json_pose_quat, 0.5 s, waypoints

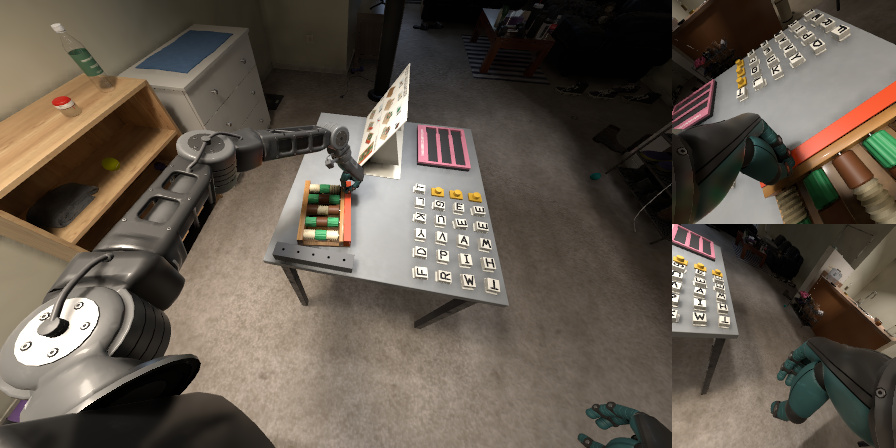R 464 -324 181, 0 0 -100, 99 -16 0, 31, tips 15 24 124, 24 70 125, 6 70 125, -10 40 66. L 626 425 62, -19 20 -96, -66 70 28, 0, tips 15 -43 124, 23 -50 125, 7 -50 125, -10 -40 64. Base. Head 46 57. Camera 209 50 696, 38 39 -84, 72 -70 0
{"right": {"position": [0.464, -0.324, 0.181], "rotation": [0.000, 0.763, 0.647, -0.001], "gripper": 0.031, "thumb": [0.015, 0.024, 0.124], "index": [0.024, 0.070, 0.125], "middle": [0.006, 0.070, 0.125], "ring": [-0.010, 0.040, 0.066]}, "left": {"position": [0.626, 0.425, 0.062], "rotation": [0.054, 0.367, -0.920, -0.128], "gripper": 0.000, "thumb": [0.015, -0.043, 0.124], "index": [0.023, -0.050, 0.125], "middle": [0.007, -0.050, 0.125], "ring": [-0.010, -0.040, 0.064]}, "base": [0.000, 0.000, 0.000], "head": [0.799, 1.001]}

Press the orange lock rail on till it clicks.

{"right": {"rotation": [0.001, 0.762, 0.648, -0.002], "index": [0.023, 0.070, 0.125], "ring": [-0.010, 0.040, 0.065]}, "left": {"position": [0.627, 0.425, 0.050], "gripper": 0.001, "thumb": [0.017, -0.059, 0.117], "index": [0.021, -0.042, 0.122], "middle": [0.005, -0.042, 0.121], "ring": [-0.010, -0.041, 0.058]}}
